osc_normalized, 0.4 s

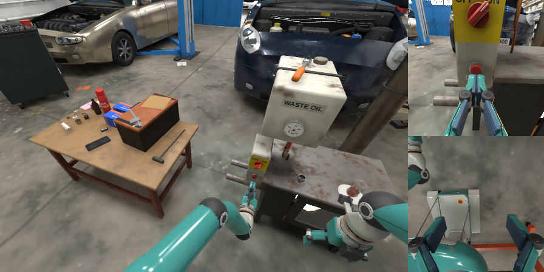R 409 -226 784, 0 0 -100, 0 -100 0, 96. L 698 -10 559, 100 0 0, 0 -100 0, 0. Camera 139 31 1344, 69 28 -67, 37 -93 0

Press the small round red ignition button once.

[0.000, 0.000, 0.000, 0.000, 0.000, 0.000, -1.00, -0.262, -0.016, 0.002, 0.000, 0.006, -0.002, -0.30]
